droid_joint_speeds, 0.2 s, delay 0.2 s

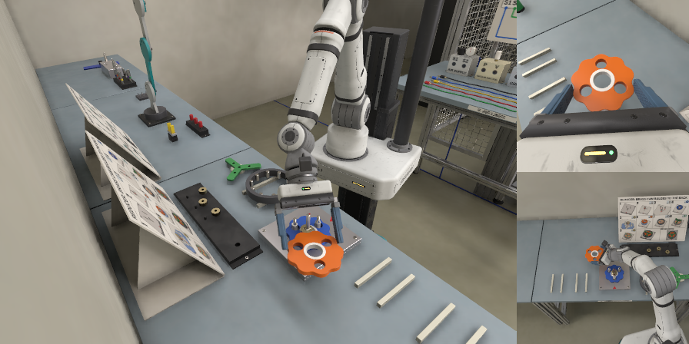R joints -10 22 117 94 27 60, 624 206 125, 52 56 -65, 73 -68 0, 104. Torso joints 455. Camera 1033 437 619, -61 -55 -56, -65 76 -4

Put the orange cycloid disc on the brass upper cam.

[0.30, -0.38, 0.56, 0.04, 0.14, -0.26, 0.17, 0.000]
